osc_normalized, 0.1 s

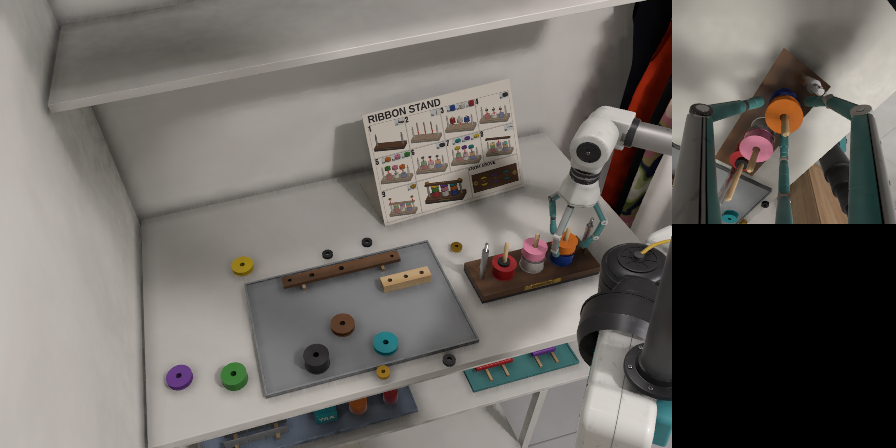R 185 -517 87, 0 0 -100, -73 68 -1, 69, tips 0 -41 199, 35 21 199, -35 20 199. Base. Camera 167 563 1133, 36 -62 -70, -89 -45 -7

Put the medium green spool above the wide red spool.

[-0.003, 0.001, 0.029, 0.000, 0.000, 0.000, 0.21, 0.000, 0.000, 0.000, 0.000, 0.000, 0.000, 0.000, 0.000, 0.000, 0.000, 0.000, 0.000]
